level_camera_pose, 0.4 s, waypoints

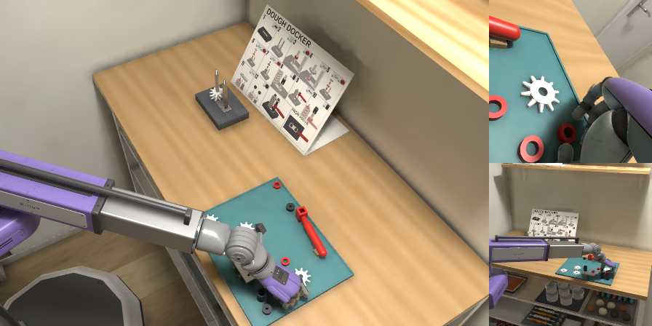R 104 1161 513, 0 100 0, 93 0 -36, 16, tips 17 23 104, 17 73 106, 6 36 87, -9 31 78, -18 32 70. Base. Camera 1172, 0 78 63, 100 0 0
R526790378500600500593500464016t500500500i500500500m500500500r500500500l500500500 B500500500

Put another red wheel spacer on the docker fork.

R526792378500600500593500464016t500501500i500498500m500500501r500500499
